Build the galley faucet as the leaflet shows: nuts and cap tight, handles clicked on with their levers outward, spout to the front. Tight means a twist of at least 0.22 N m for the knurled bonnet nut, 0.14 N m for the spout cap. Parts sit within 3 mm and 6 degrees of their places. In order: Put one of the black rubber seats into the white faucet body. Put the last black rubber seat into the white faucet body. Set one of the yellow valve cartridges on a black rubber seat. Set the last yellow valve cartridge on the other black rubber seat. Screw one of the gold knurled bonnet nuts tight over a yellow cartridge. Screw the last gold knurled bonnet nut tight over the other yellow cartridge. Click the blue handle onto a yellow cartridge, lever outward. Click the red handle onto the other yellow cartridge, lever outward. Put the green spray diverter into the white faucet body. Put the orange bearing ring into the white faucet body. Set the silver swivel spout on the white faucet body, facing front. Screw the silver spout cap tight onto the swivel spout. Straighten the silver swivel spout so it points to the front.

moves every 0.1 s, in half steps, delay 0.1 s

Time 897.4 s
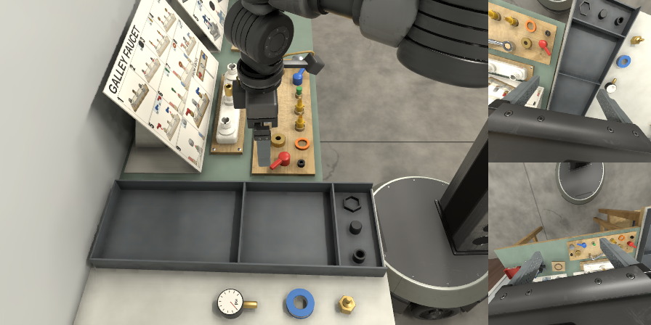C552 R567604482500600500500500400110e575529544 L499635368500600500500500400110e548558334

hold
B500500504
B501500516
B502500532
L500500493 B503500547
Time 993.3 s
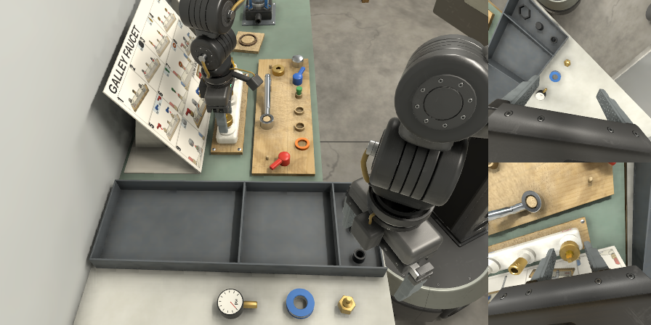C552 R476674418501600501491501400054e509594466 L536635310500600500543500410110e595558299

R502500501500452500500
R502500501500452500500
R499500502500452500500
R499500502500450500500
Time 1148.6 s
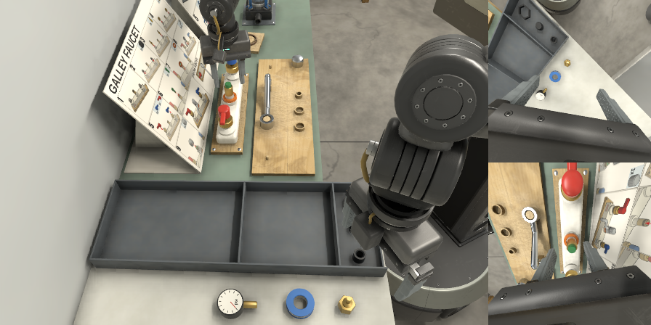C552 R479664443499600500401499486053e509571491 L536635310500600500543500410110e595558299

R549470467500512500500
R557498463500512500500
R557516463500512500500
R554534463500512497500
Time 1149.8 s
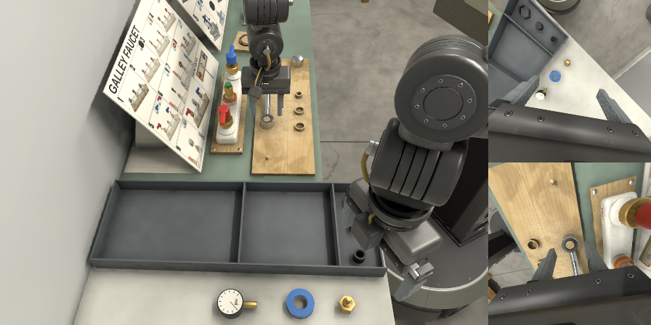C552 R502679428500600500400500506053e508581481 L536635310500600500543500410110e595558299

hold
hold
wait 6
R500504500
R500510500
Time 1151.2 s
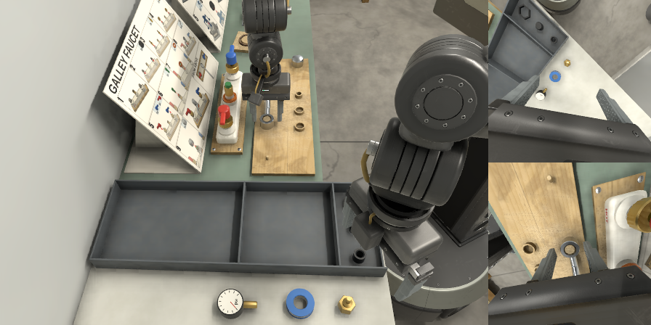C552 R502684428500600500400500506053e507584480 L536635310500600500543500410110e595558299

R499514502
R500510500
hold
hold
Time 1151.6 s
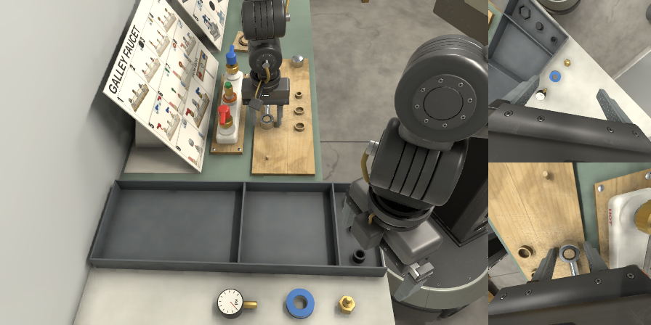C552 R501687428500600500400500506053e507587480 L536635310500600500543500410110e595558299

R500500500
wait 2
R502500501500500500460
R502500501500500500460
R500500500500500500460
R500500500500500500460
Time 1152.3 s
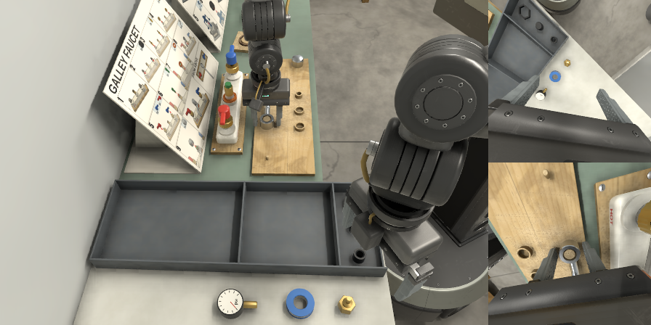C552 R501688428500600500400500506041e507587480 L536635310500600500543500410110e595558299

hold
hold
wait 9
R500492500
R501484498
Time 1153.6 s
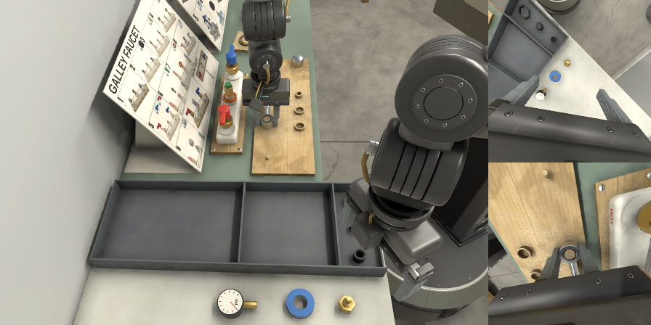C552 R501688428500600500400500506035e507587480 L536635310500600500543500410110e595558299

R501476498
R500468500
R500464500
R500464500500502500500
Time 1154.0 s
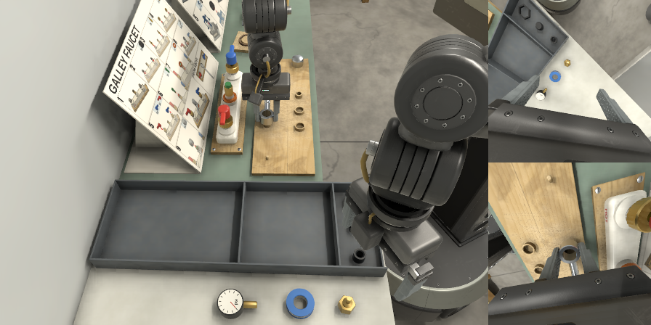C552 R501682428500600500400500506035e507584481 L536635310500600500543500410110e595558299

R500462500501512498500
R500462500501524498500
R497462500500532500500
R498464503500536500500e503476510
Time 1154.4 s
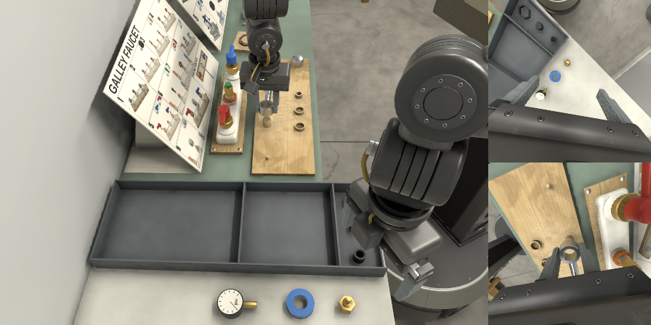C552 R501674428500600500401500517035e508580482 L536635310500600500543500410110e595558299

R496462505500538500500
R494462505500538500500
R491464506500538500500e504470505
R489466509501536498500e505464504
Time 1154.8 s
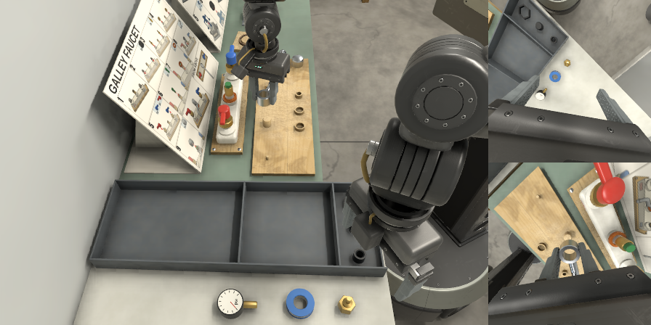C552 R500667428500600499410500543035e508575484 L536635310500600500543500410110e595559299

R485468511501536498500
R482470511500538500500
R478474513500538500500
R475478517500536500500
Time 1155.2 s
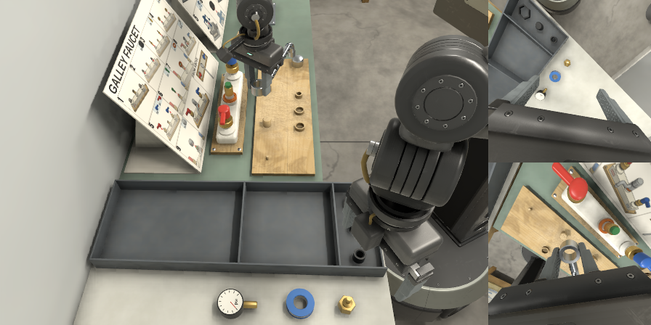C552 R497660431500600499425501566035e509570486 L536635310500600500543500410110e595558299

R473482520500536500500e506480509
R472486522502538501500e508474506
R470488520502536501500
R470492520500536500500
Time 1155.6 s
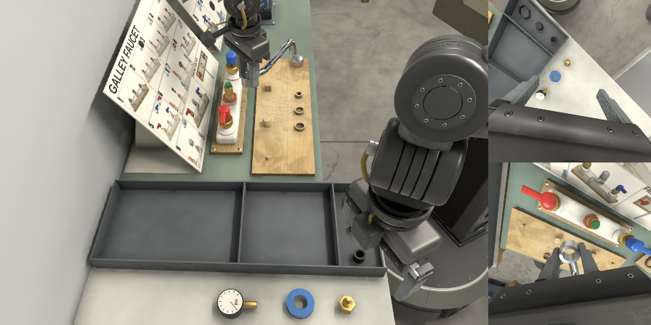C552 R491657435500600500445500584035e510566489 L536635310500600500543500410110e595559299

R470496520500536500500
R469502522500538500500
R470506520500538500500
R471510519500538500500
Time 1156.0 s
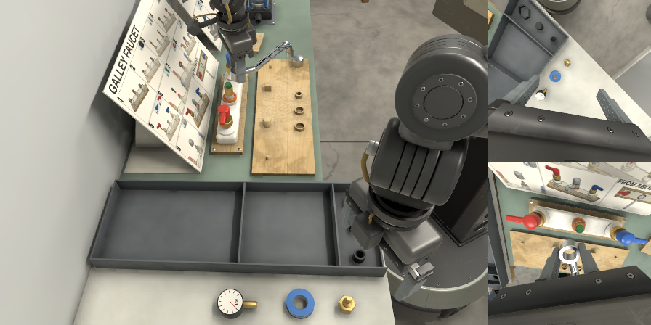C552 R485657439500600500470500595035e510567491 L536635310500600500543500410110e595559299

R474514518500536500500
R475520517500536500500
R481522513500534500500
R489522509500528500500e497510498
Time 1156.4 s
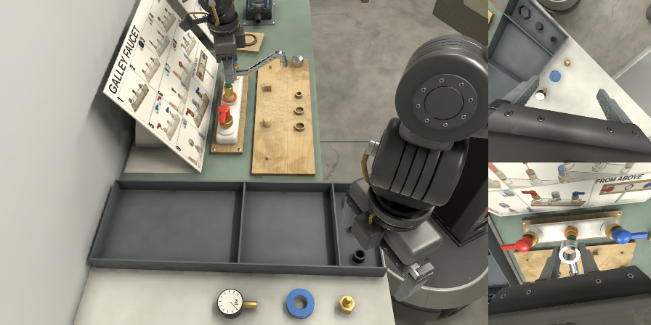C552 R479660443500600500496500600035e510571492 L536635310500600500543500410110e595559299

R495518504500516500500
R497512500
R500506500
hold
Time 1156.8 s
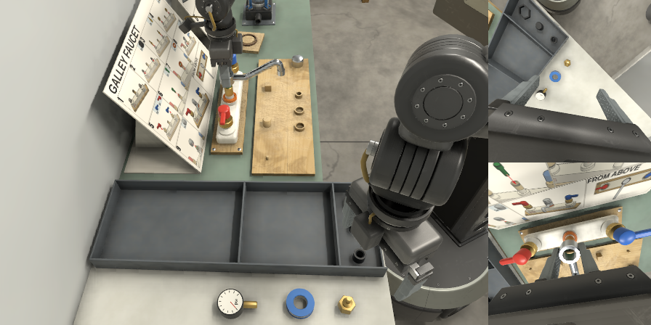C552 R478664444500600500506500600035e509573492 L536635310500600500543500410110e595558299

hold
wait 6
R502502501
R502504501
R502508501
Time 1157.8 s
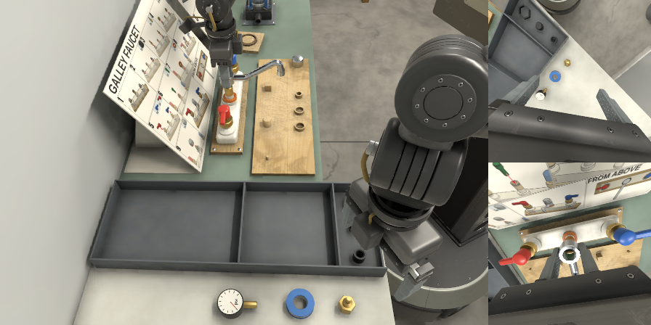C552 R478664444500600500506500600035e509573492 L536635310500600500543500410110e595558299

R502510501
R502512501
R500512500
R500510500
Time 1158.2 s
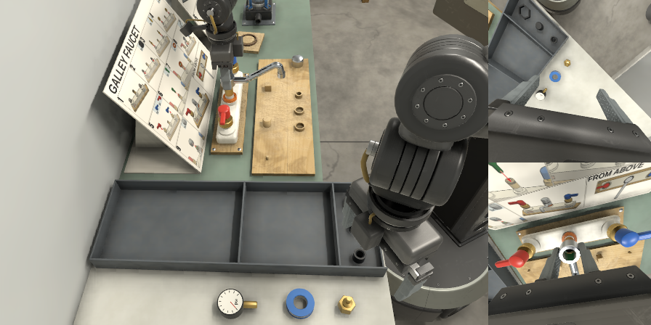C552 R478666444500600500506500600035e509574492 L536635310500600500543500410110e595558299

R501510498
R501510498
R500512500
R502512501
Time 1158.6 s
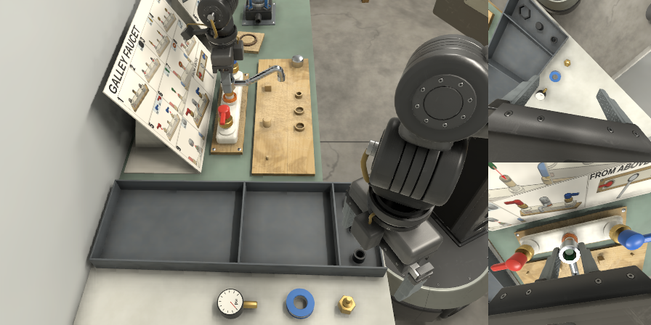C552 R478668444500600500506500600035e509576491 L536635310500600500543500410110e595558299

R502512501
R500510500
R500510500
R501510498
